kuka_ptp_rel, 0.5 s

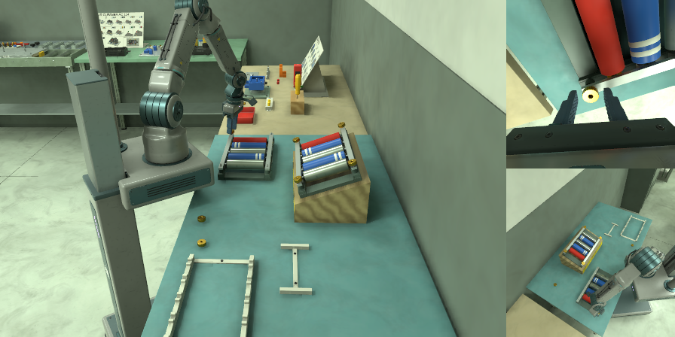R joints -41 39 -13 115 31 32 55, 435 257 925, -8 11 -99, -78 -63 0, 40. Torso joints 614. Base. Camera -359 -1313 1637, 44 77 -46, 86 -51 -3

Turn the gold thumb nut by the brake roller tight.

PTP_REL {A1 -2.51, A2 0.22, A3 1.11, A4 0.56, A5 -12.55, A6 -4.44, A7 -13.67}
